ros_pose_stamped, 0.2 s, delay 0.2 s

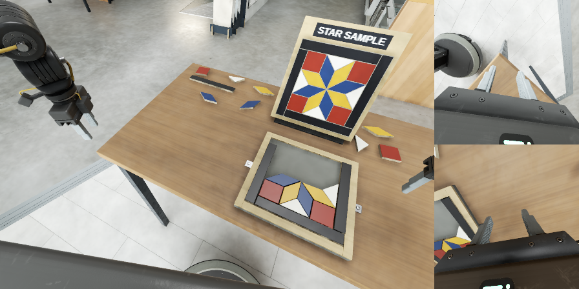R 382 -448 86, -1 0 -100, -39 -92 0, 62. L 473 453 79, 0 0 -100, 98 20 0, 45. Base. Head 8 52. Camera 126 12 523, 61 9 -79, 14 -99 0
right_pose: {position: {x: 0.3823, y: -0.4481, z: 0.0862}, orientation: {x: -0.980, y: 0.199, z: 0.003, w: 0.001}}
right_gripper: {position: 0.0620}
left_pose: {position: {x: 0.4726, y: 0.4529, z: 0.0794}, orientation: {x: 0.634, y: 0.774, z: -0.001, w: 0.001}}
left_gripper: {position: 0.0450}
base: {forward: 0.0000, left: 0.0000, turn_left: 0.000}
head: {pan: 0.140, tilt: 0.907}

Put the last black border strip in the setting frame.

right_pose: {position: {x: 0.3796, y: -0.4505, z: 0.0862}, orientation: {x: -0.980, y: 0.199, z: 0.002, w: 0.003}}
left_pose: {position: {x: 0.4728, y: 0.4509, z: 0.0803}, orientation: {x: 0.634, y: 0.773, z: 0.000, w: 0.000}}
base: {forward: 0.0499, left: 0.0000, turn_left: 0.000}
